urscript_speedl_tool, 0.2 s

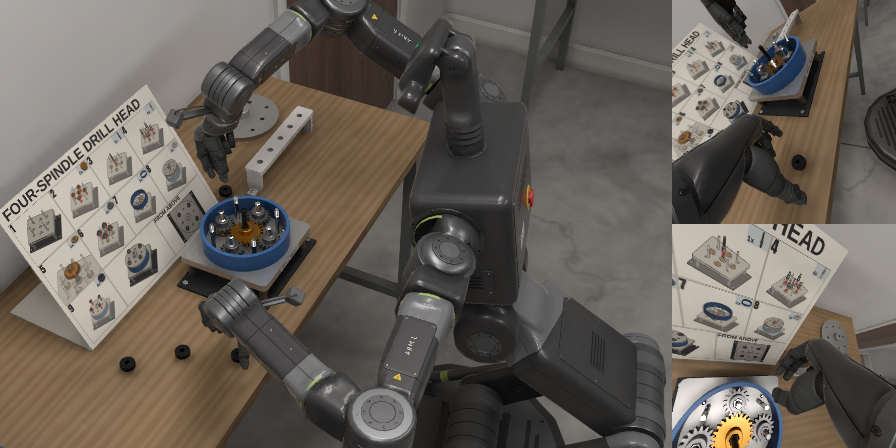R -225 1236 1458, 16 96 -23, -53 28 80, 17, tips 15 30 124, 23 63 125, 6 63 125, -10 40 66, -22 39 59. L -174 1334 1132, 0 100 0, 29 0 -96, 63, tips 15 7 125, 15 -99 125, 6 -44 74, -10 -40 66, -21 -39 59. Camera 1391, 0 68 73, 100 0 0

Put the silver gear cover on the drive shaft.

speedl(in_tool([-0.117, 0.135, -0.040, -0.22, 0.04, 0.11]), a=5) # right
rq_move(195) # right
set_thumb([0.000, -0.011, 0.000]) # right
set_index([0.000, 0.011, 0.000]) # right
set_middle([0.000, 0.010, 0.000]) # right
set_ring([0.000, 0.000, 0.000]) # right
set_little([0.000, 0.000, 0.000]) # right
speedl(in_tool([0.000, 0.000, 0.012, 0.00, 0.00, 0.00]), a=5) # left
rq_move(113) # left
set_thumb([0.000, -0.018, 0.004]) # left
set_index([0.001, 0.023, 0.003]) # left
set_middle([0.000, 0.000, -0.005]) # left
set_ring([0.000, 0.000, 0.000]) # left
set_little([0.000, 0.000, 0.000]) # left
